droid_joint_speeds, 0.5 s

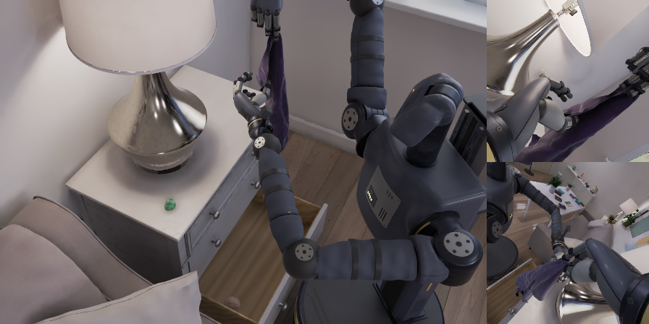R joints 22 135 -2 77 -8 104 119, 292 -412 1220, 4 8 -100, 42 90 9, 0, tips 19 50 120, 28 57 126, 5 40 120, -10 42 56, -22 42 51. L joints 86 -13 -81 83 31 -4 144, 332 -391 1090, -63 -77 11, -77 63 -6, 39, tips 15 -19 124, 24 -73 125, 6 -74 125, -10 -40 65, -21 -39 56. Torso joints 517. Camera 692 661 2007, -19 -63 -75, -96 28 1

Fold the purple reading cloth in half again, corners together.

[0.00, 0.00, 0.00, 0.00, 0.00, 0.00, 0.00, 1.00, 0.000, 0.000, 0.000, 0.000, 0.000, 0.000, 0.000, 0.000, 0.000, 0.000, 0.000, 0.000, 0.000, 0.000, 0.000, 0.00, 0.08, -0.02, 0.04, 0.02, 0.04, 0.00, 0.56, 0.000, -0.002, 0.000, -0.001, 0.002, 0.001, 0.001, 0.002, 0.001, 0.000, 0.000, 0.000, -0.001, 0.001, 0.005, 0.000]
